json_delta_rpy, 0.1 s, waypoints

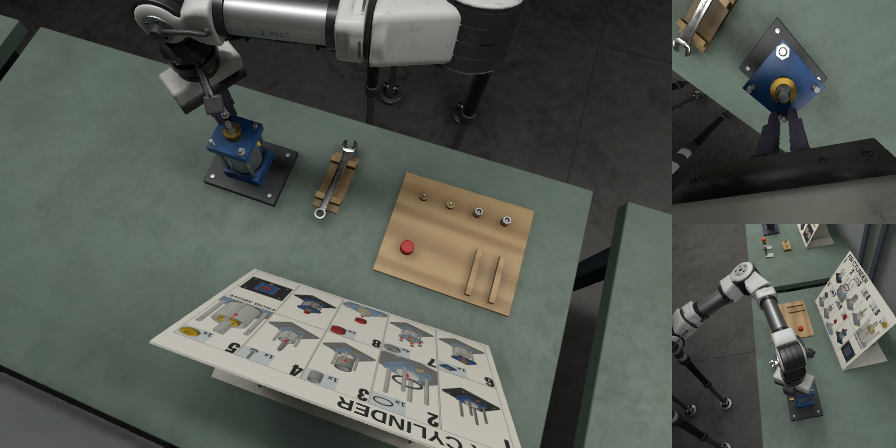R 660 -253 140, -1 0 -100, 84 -54 0, 12. Base. Camera 970 97 747, -29 -16 -94, -35 94 -5

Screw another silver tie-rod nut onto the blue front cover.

{"arm": {"position": {"x": 1.3, "y": -0.6, "z": 0.1}, "rotation": {"roll": 0.0, "pitch": 0.0, "yaw": -28.1}, "grip": 0.00}, "base": {"forward": 0.2, "left": -0.2, "turn_left": 0.0}}
